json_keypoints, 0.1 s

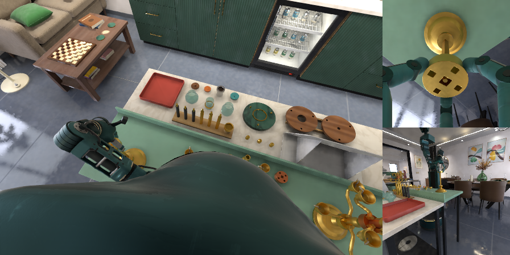R 242 395 1013, -1 0 -100, -95 -30 1, 53, tips 0 -35 152, 29 17 152, -31 18 152. Base. Camera 92 19 1651, 44 13 -89, 28 -96 0
{"arm": {"points": [243.1, 394.8, 1133.4, 276.6, 405.9, 1013.0, 206.9, 384.2, 1013.8], "thumb": [0.0, -34.8, 152.3], "index": [29.0, 16.7, 152.3], "middle": [-31.3, 18.1, 152.4]}, "base": [0.0, 0.0, 0.000]}

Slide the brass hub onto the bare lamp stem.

{"arm": {"points": [242.5, 393.8, 1127.3, 268.7, 402.6, 1006.9, 213.3, 385.4, 1007.6], "thumb": [0.0, -18.4, 146.9], "index": [8.9, 5.2, 143.7], "middle": [-11.3, 2.1, 143.9]}, "base": [-0.1, 0.0, -0.001]}
